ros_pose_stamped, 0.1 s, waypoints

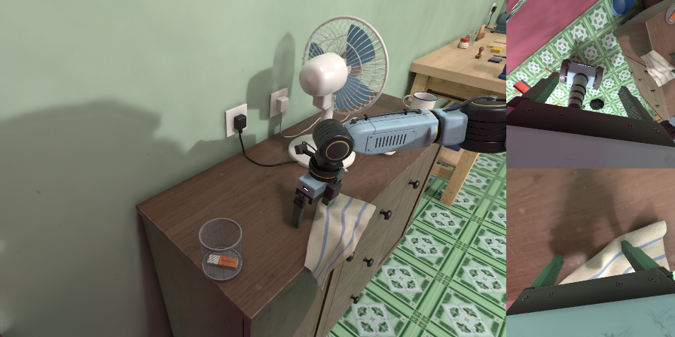R 472 -534 815, 6 -6 -100, -73 -68 0, 108. L 420 -31 1201, 0 0 -100, 0 -100 0, 110. Camera 626 23 1337, -1 -81 -58, -100 0 2
right_pose: {position: {x: 0.4717, y: -0.5342, z: 0.8147}, orientation: {x: 0.916, y: -0.398, z: 0.040, w: 0.018}}
right_gripper: {position: 0.1076}
left_pose: {position: {x: 0.4202, y: -0.0306, z: 1.2014}, orientation: {x: 1.000, y: 0.001, z: 0.001, w: 0.000}}
left_gripper: {position: 0.1100}

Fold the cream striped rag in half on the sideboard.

right_pose: {position: {x: 0.5061, y: -0.5653, z: 0.8134}, orientation: {x: 0.916, y: -0.397, z: 0.051, w: 0.017}}
left_pose: {position: {x: 0.4209, y: -0.0314, z: 1.2010}, orientation: {x: 1.000, y: 0.001, z: 0.001, w: 0.000}}
